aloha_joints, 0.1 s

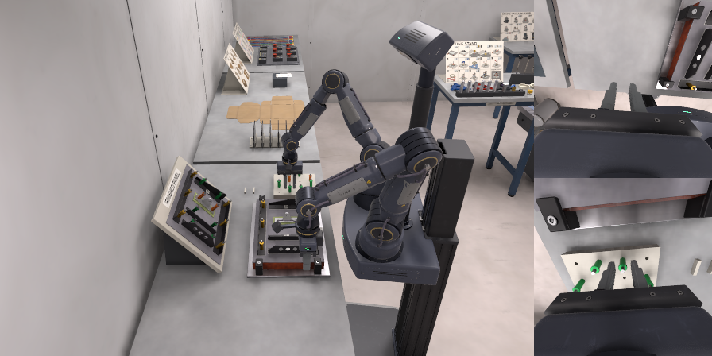R joints 20 34 6 111 -40 37 -80, 416 -302 909, 0 0 -100, 99 13 0, 28. L joints -14 -5 -32 120 -26 60 1, 299 355 1074, 0 0 -100, 13 -99 0, 22. Torso joints 590. Base. Camera 255 1279 1966, 14 -83 -54, -99 -15 -3
[-0.240, -0.091, -0.566, 2.102, -0.446, 1.044, 0.013, 0.20, 0.348, 0.591, 0.102, 1.935, -0.692, 0.644, -1.402, 0.25, 0.590, 0.000, 0.000, 0.000]

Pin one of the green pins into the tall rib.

[-0.240, -0.091, -0.567, 2.102, -0.446, 1.044, 0.013, 0.20, 0.348, 0.595, 0.102, 1.931, -0.691, 0.645, -1.403, 0.00, 0.590, 0.000, 0.000, 0.000]
